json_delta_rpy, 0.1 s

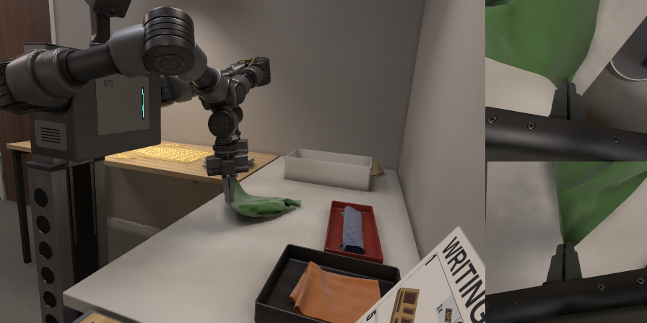R 475 20 865, 11 3 -99, 83 55 11, 2. L 380 263 866, 12 2 -99, -94 -31 -12, 2. Base. Camera 821 -760 1161, -36 91 -22, 92 38 5

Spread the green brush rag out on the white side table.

{"right": {"position": {"x": -1.2, "y": -1.2, "z": 10.3}, "rotation": {"roll": -0.4, "pitch": -0.2, "yaw": -2.0}, "grip": 0.00}, "left": {"position": {"x": 4.2, "y": 0.1, "z": 9.8}, "rotation": {"roll": -0.1, "pitch": -0.1, "yaw": -1.3}, "grip": 0.00}}
